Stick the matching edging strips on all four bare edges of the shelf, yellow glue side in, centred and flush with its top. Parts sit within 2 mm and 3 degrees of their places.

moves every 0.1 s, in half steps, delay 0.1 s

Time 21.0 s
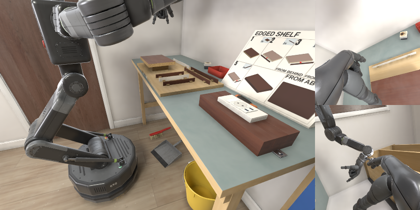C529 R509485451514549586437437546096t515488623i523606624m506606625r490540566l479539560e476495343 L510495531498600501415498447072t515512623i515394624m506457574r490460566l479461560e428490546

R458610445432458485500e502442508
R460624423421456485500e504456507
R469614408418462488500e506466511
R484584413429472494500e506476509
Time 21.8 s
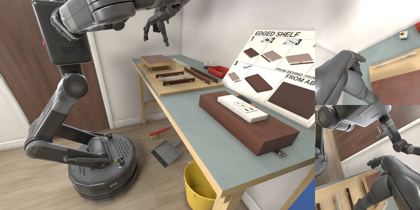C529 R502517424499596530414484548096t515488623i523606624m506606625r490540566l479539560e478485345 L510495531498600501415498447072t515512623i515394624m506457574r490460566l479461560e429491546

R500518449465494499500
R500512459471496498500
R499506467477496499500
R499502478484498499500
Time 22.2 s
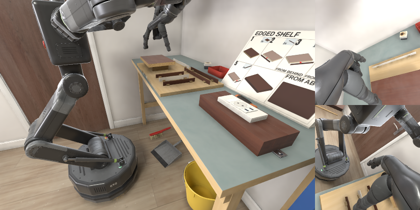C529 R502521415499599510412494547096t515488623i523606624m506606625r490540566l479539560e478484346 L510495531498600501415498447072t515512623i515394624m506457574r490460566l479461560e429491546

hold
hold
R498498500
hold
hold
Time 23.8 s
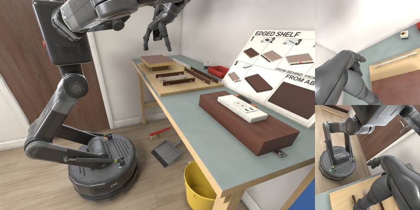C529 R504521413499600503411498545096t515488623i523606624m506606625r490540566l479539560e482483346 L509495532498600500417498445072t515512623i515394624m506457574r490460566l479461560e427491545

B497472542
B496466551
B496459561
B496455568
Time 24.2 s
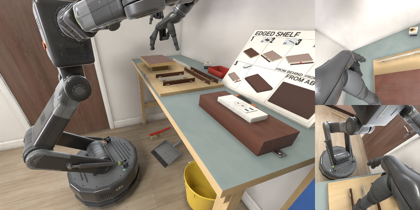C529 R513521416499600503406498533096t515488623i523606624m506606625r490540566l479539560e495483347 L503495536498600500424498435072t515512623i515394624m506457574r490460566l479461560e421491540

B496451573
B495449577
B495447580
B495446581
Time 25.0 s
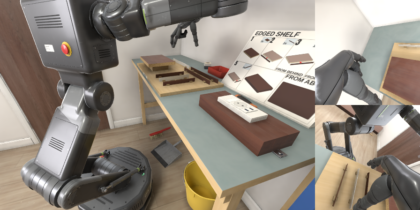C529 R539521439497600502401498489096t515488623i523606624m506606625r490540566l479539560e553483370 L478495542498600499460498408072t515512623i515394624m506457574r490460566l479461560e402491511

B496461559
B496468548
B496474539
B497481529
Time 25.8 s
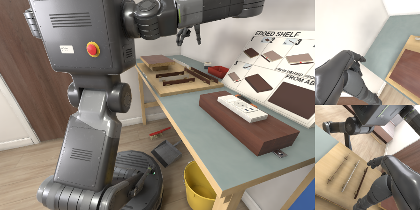C529 R547521454497600501405498469096t515488623i523606624m506606625r490540566l479539560e577483391 L466495542498600499480498402072t515512623i515394624m506457574r490460566l479461560e398491493

hold
hold
hold
hold
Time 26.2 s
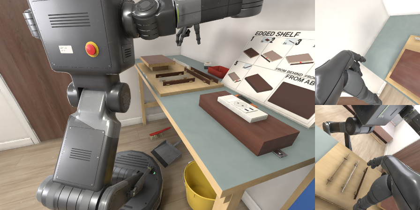C529 R547521454497600501405498469096t515488623i523606624m506606625r490540566l479539560e577483391 L466495542498600499480498402072t515512623i515394624m506457574r490460566l479461560e398491493

hold
hold
hold
hold
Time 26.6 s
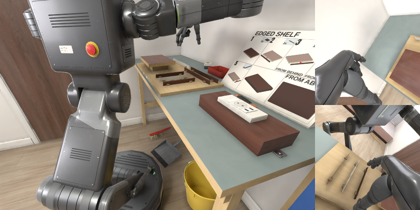C529 R546521454497600501405498469096t515488623i523606624m506606625r490540566l479539560e577483391 L465495542498600499480498402072t515512623i515394624m506457574r490460566l479461560e398491493

R536520517500500502500t500504501i500493501m500496500 L494498499511526516500t500496501i500503501e476478501
R572546534500502502500t500509501i500487501m500491500 L486498501521550532500t500491502i500509502e455462501
R593574536t500511501i500486501m500488500 L480500504527566543500t500489501i500511501e453466501
R591588524t500513500i501488500m500488500 L478504504528568545500t500488500i500512499e462486502
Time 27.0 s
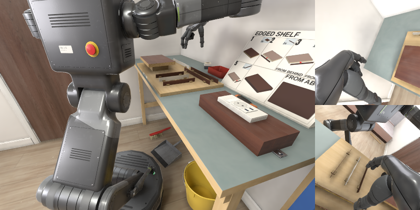C529 R557529459496600501405496469084t515496624i523593626m506598625r490540566l479539560e577483395 L463495543482598512455503411059t515504625i515404626m506457574r490460566l479461560e392486493

R582596514t500512500i501489500m500488500 L480506502528568545500t500490496i500511493
R569596508501500496500t500512500i500489500m500488500 L480506500528568545500t500490490i500512485
R548588504t500513500i500489500m500488500 L481510498526566546500t500488483i500511484
R527574501t500512500i500488500m500488500 L481514498526566548500t501491486i501510490
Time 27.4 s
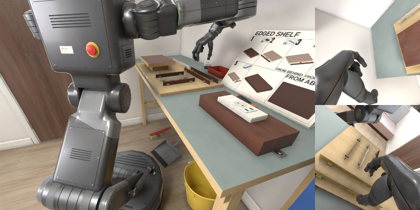C529 R571545462497600501405497470058t515509624i524581626m506584625r490540566l479539560e577486399 L459497544466586538423498436038t516491618i516419614m506457574r490460566l479461560e387486494

R510546498t500510500i500488500m500488500 L481520498527564550500t501489491i501510496
R502518498t500509500m500488500 L483522497524564548500t500497500i500499500
Rt500509500i500494500m500493500 L485526495524564548500t500492498i501506498m500500498r500499498l500500498
Rt500508500i500496500m500495500 L486530493524566548500t500497499i500503500m501500500r500499500l500500499
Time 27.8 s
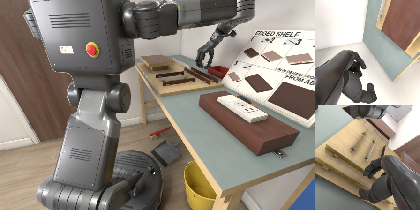C529 R573554462497600501405498469029t515524624i524567626m506568625r490540566l479539560e577489402 L455501545465562570406474476024t516480608i516426608m506456574r490460566l479461559e378488493

Rt500503500m500497500 L486532491524566548500m500500501
L487534486524566548500t500499500r500500501l500500501
Rt500506499i499496499m500496499r500500498l500500498 L488536482524566548500t500501500i500502500
Rt500502500i500500499m500499500r500500499l500500499 L489540478524566548500t500494498i501507497m500500498r500500498l500500499
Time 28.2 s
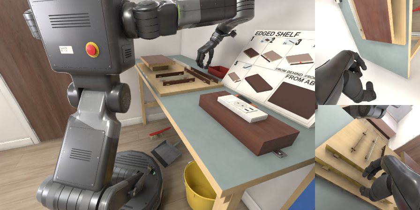C529 R573554462498600501405498470021t515528624i524563625m506564625r490540566l479539560e577489402 L453507544484540590417445510018t516477606i517431608m506457574r490460566l479461559e370490492

Ri500501500r499500500 L490544473524568546500t500499500i500499500m501500500r499500500l501500500
Rr500500501l500500501 L489546467523568542500m500500501
L490550461525570540500i499496501m500500501r500500501l500500501
R498496498 L489554457525570540500
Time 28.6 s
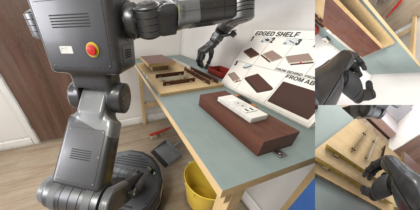C529 R573554462497600501405498470020t515529624i524565625m506564625r490540566l479539559e577489402 L452516539518525595447421531017t516475606i517430608m506457575r490460566l479461559e361493490

L490558449525574540500
L488558441524574536500
L488562431523576532500
L487564425524576528500
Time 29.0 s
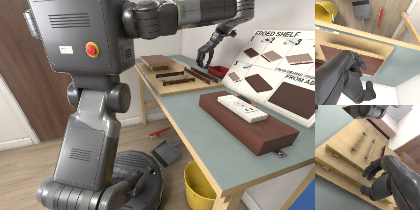C529 R573553462497600501405498470020t515529624i524565625m506564625r490540566l479539560e577489402 L452527528556520580485407533017t516476606i517430607m506457574r490460566l478461560e351496486

L485564415526578525500e445510470
L483562406525578521500e451502469
L483560397524580518500e453498469
L484556401523576514500
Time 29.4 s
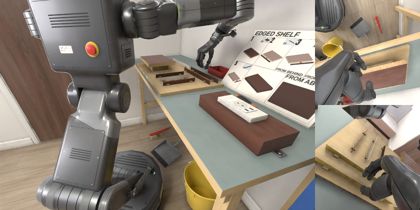C529 R573553462498600502405498469020t515529624i524565625m506564625r490540566l479539560e577488402 L452539510587520546513402518017t516476606i517430607m506457574r490460566l478461560e341498480

L486536433516552509500
L492514471
L499500494502506502500
hold
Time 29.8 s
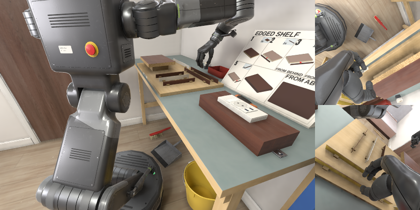C529 R573553462498600502405498470020t515529624i524565625m506564625r490540566l479539560e577488402 L451543501594521526520402507017t516476606i517430607m506457574r490460566l478461560e337499477

L498500500500500500500
hold
R498500498 L496498501
R496518501
R495536503500500498500
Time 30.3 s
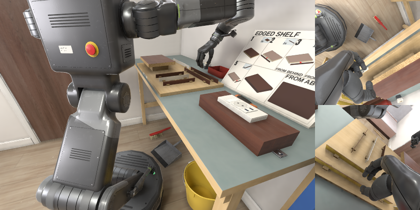C529 R573553462498600502405498469020t515529624i524565625m506564625r490540566l479539560e577488402 L451544501594521526520402507017t516476606i517430607m506457574r490460566l478461560e337499477

R495544503
R496540501
R498530500
R498520498
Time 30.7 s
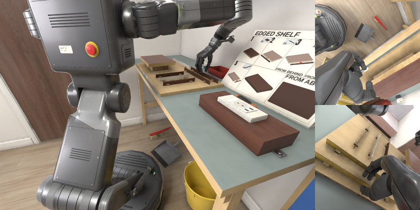C529 R573562462498600501405499469020t515529624i524565625m506564625r490540566l479539560e577491404 L451544501594521526520402507017t516476606i517430607m506457574r490460566l478461560e337499477

hold
R498502498
hold
hold
Rt500505500i500495500m500495500
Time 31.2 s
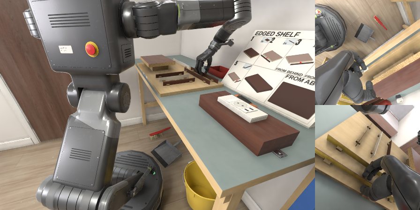C529 R573564462498600501405499469020t515529624i524565625m506564625r490540566l479539560e577491405 L451543501594521526520402507017t516476606i517430607m506457574r490460566l478461560e337499477

hold
Rt500505500i500494500m500495500
Rt500505500i500494500m500495500
Rt500505500i500494500m500495500
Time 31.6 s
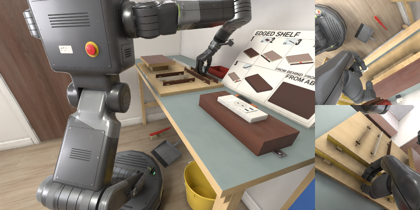C529 R573564462498600501405499469008t515535625i524558626m506558626r490540566l479539560e577491405 L451543501594521526520402507017t516476606i517430607m506457574r490460566l478461560e337499477

Rt500505500i500494500m500495500
Rt500505500m500494500
Ri500497499m500499499
Rt500506498i499495498m500497498r500500499l500500499
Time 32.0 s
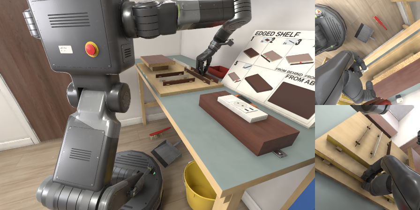C529 R573564462498600501405499469000t515539625i524554626m506554626r490540566l479539560e577491405 L451543501594521526520402507017t516476606i517430607m506457574r490460566l478461560e337499477

Rt501513495i498492497m500494496r500500497l501500497
Rt502516493i497490496m499491496
Rr500500497l501501497
Rm499492496r500500497l501500497
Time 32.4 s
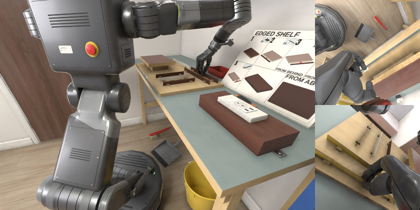C529 R573564462498600501405499470000t515542624i524554626m506554625r490540563l479539557e577491405 L451544501594521526520402507017t516476606i517430607m506457574r490460566l478461560e337499477

R498494500r500500497l500500498
R498478500r500500497l500500498
R498458502r500500497l500500498
R492440512
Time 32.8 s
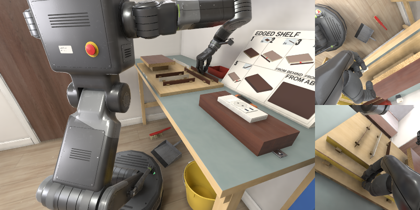C529 R573561462498600501405499470000t515541624i524553626m506553625r491540559l479539554e577490404 L451544501594521526520402507017t516476606i517430607m506457574r490460566l478461560e337499477

R484430524r500501498l500501498
R472426543500500498500
R463426557502500498500
R447430570502500498500r499501499l500501499
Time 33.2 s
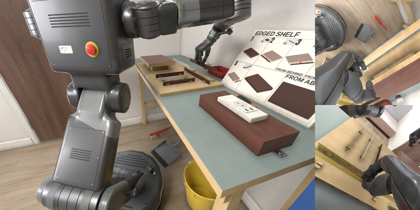C529 R570550468499600502405499470000t515541624i524553626m506553625r491541557l479540552e576488405 L451543501594521526520402507017t516476606i517430607m506457574r490460566l478461560e337499477

R433438579
R423450583502500500500
R415458583r500501499l500501500
R412466577502500502500
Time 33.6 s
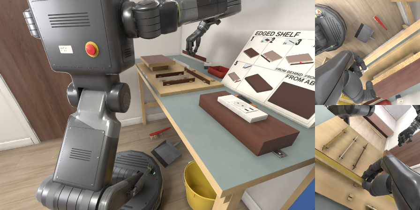C529 R555538485500600503405500470000t515541624i524553626m506553625r490542556l478541551e570482421 L451544501594521526520402507017t516476606i517430607m506457574r490460566l478461560e337499477

R409474572503500504500
R402480569503500505500
R397482566502500508500e456488566
R390486561500500508500
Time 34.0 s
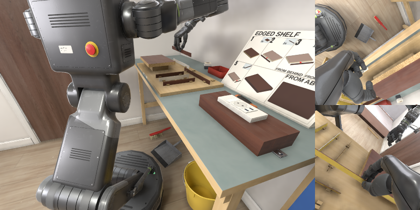C529 R536534499496600503405497469000t515541624i524553626m506553625r490542556l478542551e563480434 L451544501594521526520402507017t516476606i517430607m506457574r490460566l478461560e337499477

R391490555500500508500
R387494548500500510500
R388498541498500513500
R386502534497500513500
